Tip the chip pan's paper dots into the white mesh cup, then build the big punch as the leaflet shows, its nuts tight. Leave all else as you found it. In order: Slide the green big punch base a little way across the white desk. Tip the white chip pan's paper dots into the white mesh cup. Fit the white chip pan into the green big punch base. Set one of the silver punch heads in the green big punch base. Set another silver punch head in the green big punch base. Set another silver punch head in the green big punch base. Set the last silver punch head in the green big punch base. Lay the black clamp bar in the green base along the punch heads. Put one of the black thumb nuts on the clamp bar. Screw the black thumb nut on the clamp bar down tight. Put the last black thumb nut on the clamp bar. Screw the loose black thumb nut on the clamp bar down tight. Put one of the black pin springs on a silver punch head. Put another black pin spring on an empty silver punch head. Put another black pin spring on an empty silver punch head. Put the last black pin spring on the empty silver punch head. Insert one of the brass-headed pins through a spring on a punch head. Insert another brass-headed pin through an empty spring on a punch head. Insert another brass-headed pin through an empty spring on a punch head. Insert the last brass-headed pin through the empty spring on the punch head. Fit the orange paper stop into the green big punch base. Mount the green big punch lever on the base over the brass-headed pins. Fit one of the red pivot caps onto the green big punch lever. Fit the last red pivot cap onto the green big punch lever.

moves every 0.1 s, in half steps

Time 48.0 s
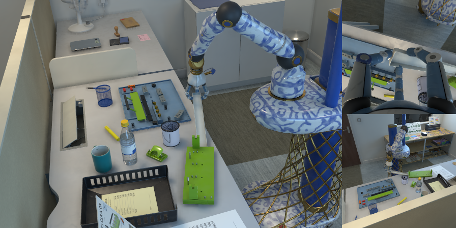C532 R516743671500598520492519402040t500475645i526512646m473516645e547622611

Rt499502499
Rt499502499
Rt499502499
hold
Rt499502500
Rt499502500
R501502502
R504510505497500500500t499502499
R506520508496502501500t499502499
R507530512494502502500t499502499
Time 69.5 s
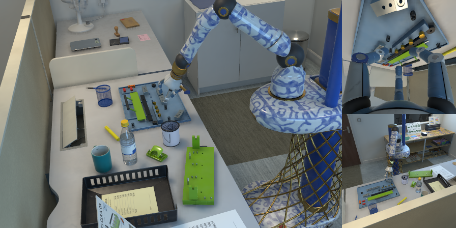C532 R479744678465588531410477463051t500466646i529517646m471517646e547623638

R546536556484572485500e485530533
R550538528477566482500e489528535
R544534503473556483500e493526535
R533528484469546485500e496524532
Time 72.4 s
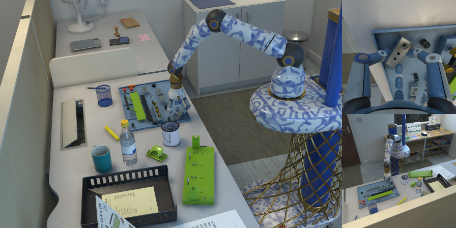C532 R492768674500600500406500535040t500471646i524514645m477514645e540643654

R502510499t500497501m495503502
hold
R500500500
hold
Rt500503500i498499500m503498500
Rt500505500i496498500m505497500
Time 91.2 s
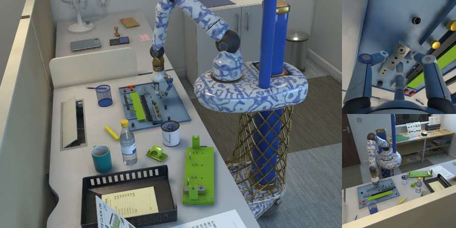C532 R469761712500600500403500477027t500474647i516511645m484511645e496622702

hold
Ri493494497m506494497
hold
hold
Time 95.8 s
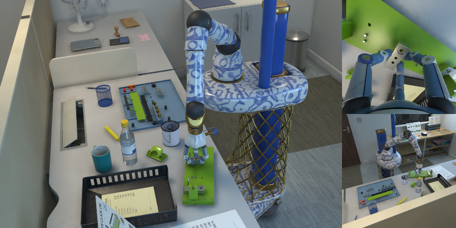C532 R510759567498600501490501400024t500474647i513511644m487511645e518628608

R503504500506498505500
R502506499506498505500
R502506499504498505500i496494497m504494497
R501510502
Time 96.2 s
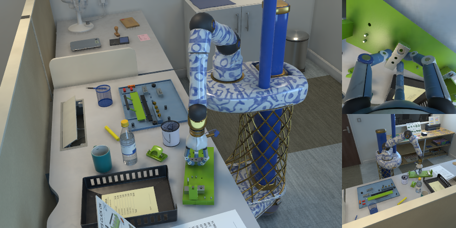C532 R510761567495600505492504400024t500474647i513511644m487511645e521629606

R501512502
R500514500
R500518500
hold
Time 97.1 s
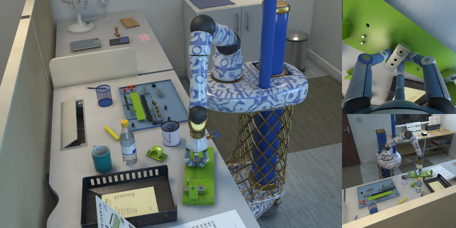C532 R510763567495600505492505400022t500474647i511511643m489511643e521631605

R500484500
hold
hold
R501498502
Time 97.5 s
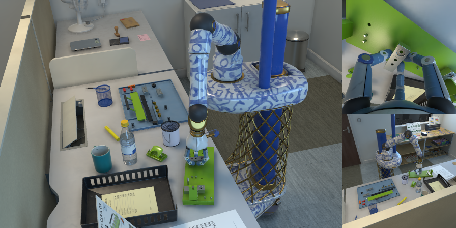C532 R510761567495600505492504400022t500474647i510511643m489511643e522629606

hold
hold
R500498500
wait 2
R502500499504500499500
R502504499509500499500
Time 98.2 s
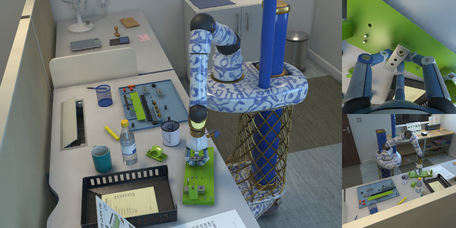C532 R510762567495600507492507401022t500474647i510511643m489511643e522630605

R502506499
R500506500503500500500
R500508500
R500512500
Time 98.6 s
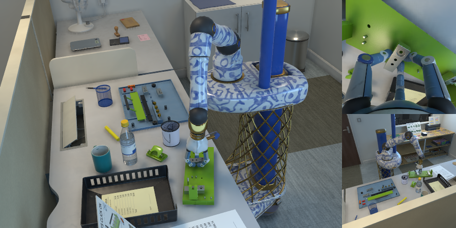C532 R510763567495599509492509401022t500474647i510511643m489511643e521632604

R500514500
R500512500
R500506500
hold
hold
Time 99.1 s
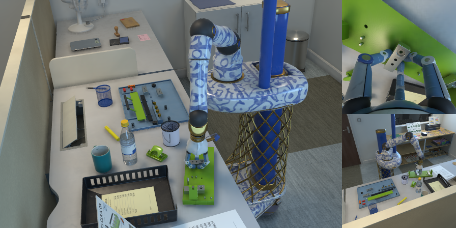C532 R510766567495599509492509401022t500474647i510511643m489511643e521634603

R501504502t500510496i500496499m500496499
Rt500503498i507500502m493500501
Rt500495500i514505504m486505503
Rt500493500i517506504m484506503
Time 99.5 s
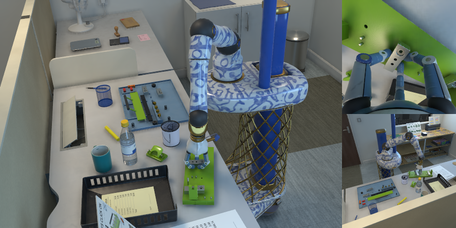C532 R510766567495599509492509401029t500471647i513512643m483513644e521634603

Rt500493500i519507504m483505503
Rt500496500i520506504m485504503
Rt500499500i519506504m488503502
Ri519506504m491503502
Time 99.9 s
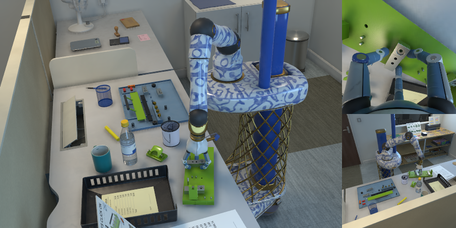C532 R510765567495600508491508401047t500467647i523514644m469516646e521633603

R501504502i518506504
R503498500i518506504
R503488500i516506504
R501474502i513506503m504499500
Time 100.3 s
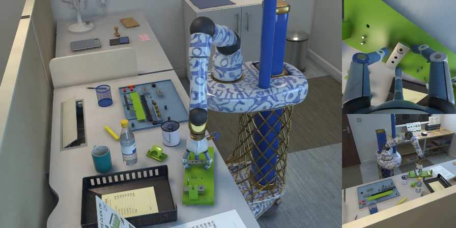C532 R510763567495599509492508401061t500467647i539519648m465518647e521632604

R500470500i503502501m506498499
R500482500i491497499
Ri488496499
Ri490497499
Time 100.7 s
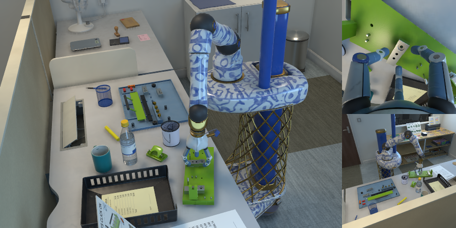C532 R510760567495599509492509401053t500467647i532518648m470517647e522630605

Ri494498499m501500500
R499490506500502500500t500498500i499500499m499501500
R497476512500508500500i501501499
R493454525500518500500t500495500i504503500m496503500
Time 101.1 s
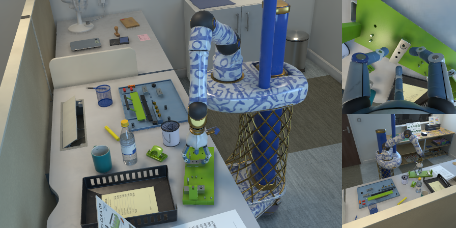C532 R510756568495599509487509401053t500465647i530517647m470517647e522628607

R488432538500530500500t500493500i506504500m494504500
R484434559499544498500t500496500i504502500m496502500
R479452580499558498500t500495500i505502500m495502500
R473472599500572500500
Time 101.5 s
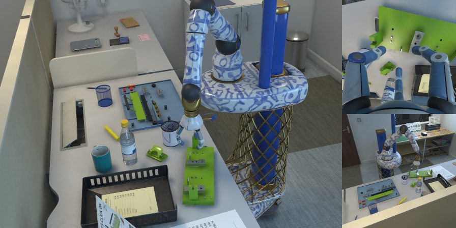C532 R506744582499600508453507412066t500459647i536520647m464520647e523615618

R468488610500580500500
R466498614499584498500i501501500m499501500
R462500614500586500500
R458500612500586500500
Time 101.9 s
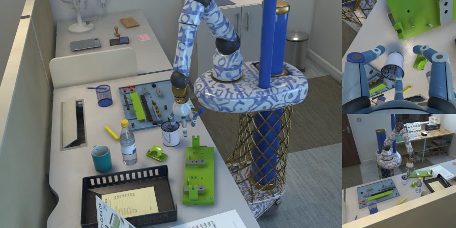C532 R498744606504600506411507456069t500457647i537521647m463521647e520609629

R454500610500584500500
R452500607501584502500
R453500609501584502500
R456498609500582503500
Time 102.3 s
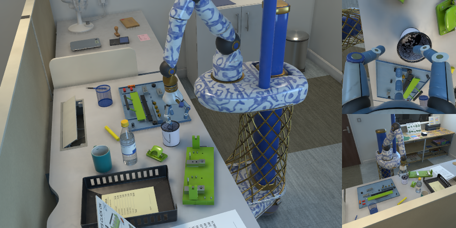C532 R488744630506600502402506517069t500457647i537521647m463521647e513606640

R458498612500584503500
R465500612501582502500
R469500614502584503500
R472500617502586503500
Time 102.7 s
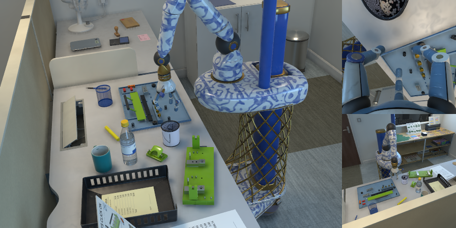C532 R481744654505600498430504571069t500457647i537521647m463521647e508605653

R477500618502586503500
R483500619503586500500
R487500618503584500500
R490500619504584502500
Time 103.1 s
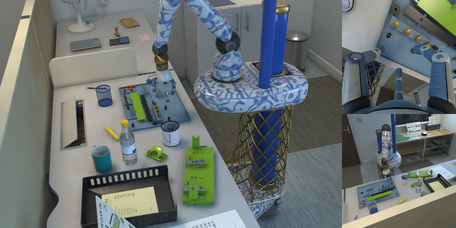C532 R477744679503600497486504599069t500457647i537521647m463521647e504606665

R490500619504584502500
R487500618504584502500
R483500616504584499500
R479500617504586499500
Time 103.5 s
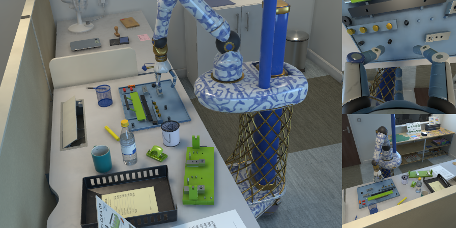C532 R474744705501600497548502588069t500457647i537521647m463521647e500610674

R475500615504584499500
R476510606506578501500
R478526593506566501500
R482544570503552500500
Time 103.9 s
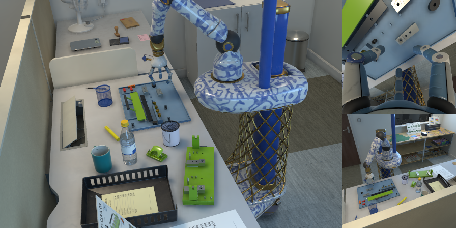C532 R470746724500600499584500555069t500457647i537521647m463521647e491619681

R487558549503538500500
R492558530503524500500
R494544519501514502500
R497524510501506502500
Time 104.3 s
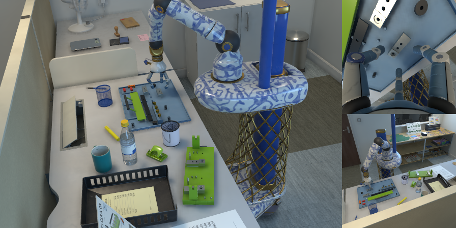C532 R468758733500600500594500535069t500457647i537521647m463521647e484630687

R499510506501502502500
hold
hold
hold
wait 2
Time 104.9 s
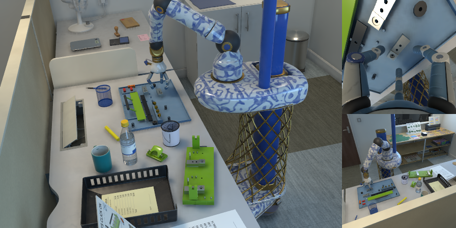C532 R468759733500600500594500535069t500457647i537521647m463521647e484631688

R499510498
R498524501
R498538501
R500542503
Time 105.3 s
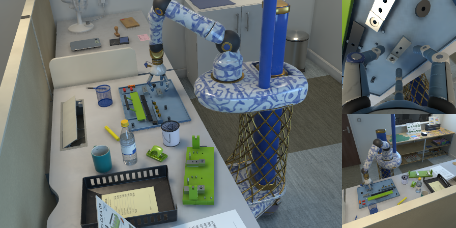C532 R467764733500600500594500535069t500457647i537521647m463521647e482634690

R500534500
R500522500
R500510500
hold
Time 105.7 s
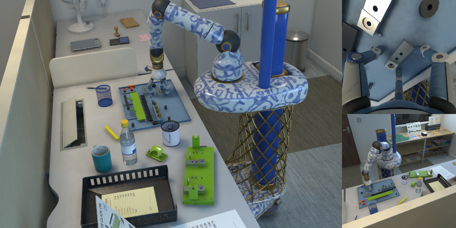C532 R467769734500600500594500535069t500457647i537521647m463521647e481638692

hold
Rt500503500i498499500m502499500
Rt500505500i496497500m504498500
Rt500505500
Rt500505500i496497500m504498500
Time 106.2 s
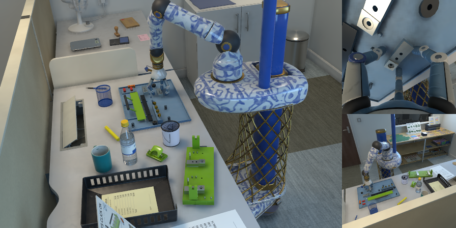C532 R467769734500600500594500535062t500461647i534520647m466520647e481637692

Rt500506500i495497500m504497500
Rt500506500m504497500
Rt500506500i495497500m504497500
Rt500506500i495497500m504498500
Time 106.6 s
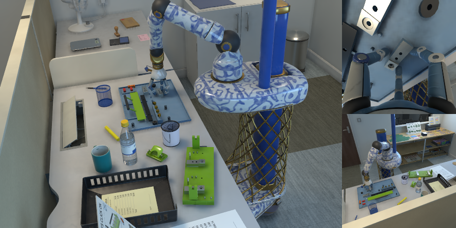C532 R467769734500600500594500535051t500468647i530517647m470517647e481637692

Rt500506500i495497500m505498500
Rt500506500i495497500m505498500
Rt500506500i495497500m504498500
Rt500501500i495497500m504497500
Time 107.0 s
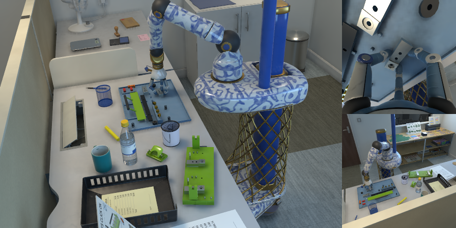C532 R467769734500600500594500535040t500474647i525515647m475515647e481637692

Ri495496499m504497500
Ri494496499m500499500
Ri495496499m499500500
Ri495496499
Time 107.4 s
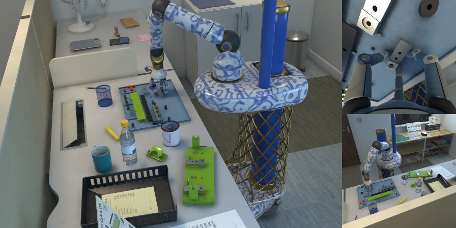C532 R467769734500600500594500535035t500473647i520513647m477513647e481637692

Ri495496500
hold
Rt500504499i498497499m503498499
Rt500508497i494494496m508496497
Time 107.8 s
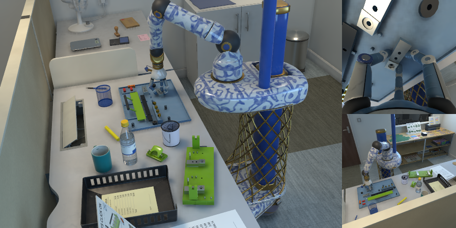C532 R467769734500600500594500535033t500474647i518512648m477513647e481637692

Rt500511496i490492494m511493495
R500498500t500511496i490492494
R500488500t500511496i492492495m505494498
R500478500t500510496i495491496m502495499
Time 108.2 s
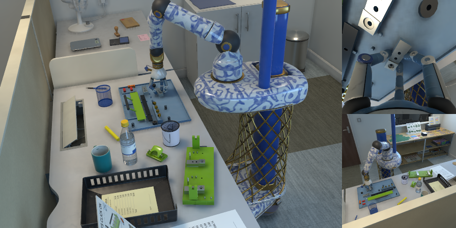C532 R467768734500600500594500535026t500474647i513512645m483512645e481637692

R500466500i497491497
R500458500
R500470500t500511496i497490497m501494499
Ri494493496m505495497
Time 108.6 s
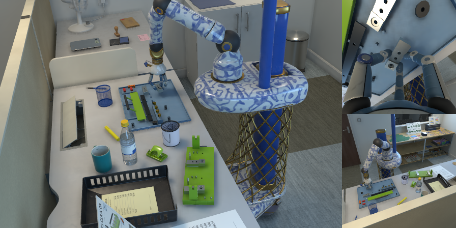C532 R467761733500600500594500535026t500474647i514511645m483511645e483632689

hold
hold
hold
R500480500
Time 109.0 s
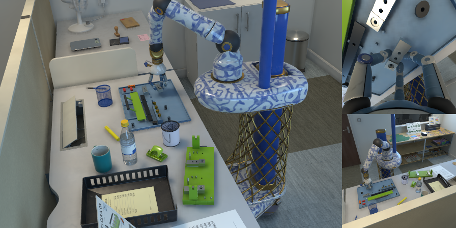C532 R467761734500600500594500535025t500474647i513511645m485512644e483632689

R502458499500498500500
R503432490
R507418475500494500500
R514434445499488498500m503495499
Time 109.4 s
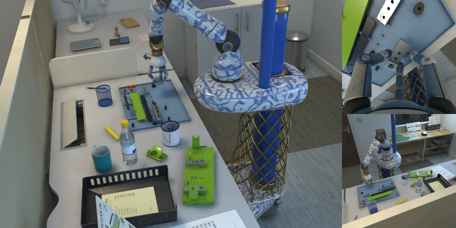C532 R468747730499600500592500538025t500474647i513511645m485512644e488623683

R523462416499482498500
R528484396499478498500
R531494383497474500500
R528498378497474500500
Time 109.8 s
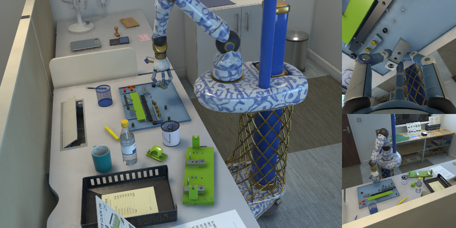C532 R474744707500600500585500553025t500474647i513511645m485512645e496613672

R520498379498474501500i496492497m502494498
R512500380499474498500
R507500381499474498500
R504498380497474500500
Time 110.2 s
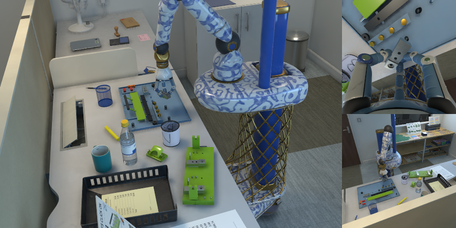C532 R476744681500600500573500568025t500474647i512511645m485511645e502608660

R510498381497476500500
R516498382497476500500
R520498381498474501500
R523498382497474500500i497491497
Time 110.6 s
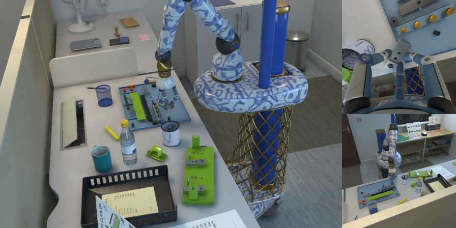C532 R480744656500600499559501581025t500474647i512511645m485511645e509606647

R528498383497474500500
R533498382497474500500
R540498382497474500500
R545498385497474500500
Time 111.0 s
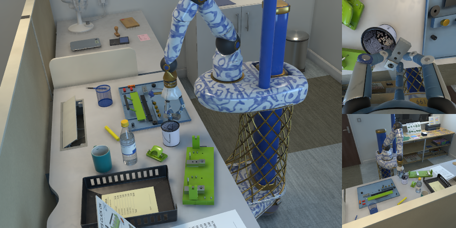C532 R488744630501600498542502591025t500474647i513511645m485511644e518606634

R546498387498474501500t500511496i495493497m504495498
R548498393498474501500
R553498397497476500500
R560498399497476500500
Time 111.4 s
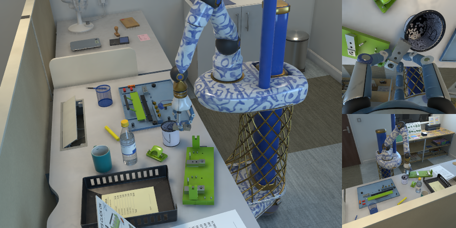C532 R499744607501600497525502597024t500474647i512511645m485511644e530608623

R564500404497476500500
R562510418499478498500
R550526436499482498500
R529546462497490500500
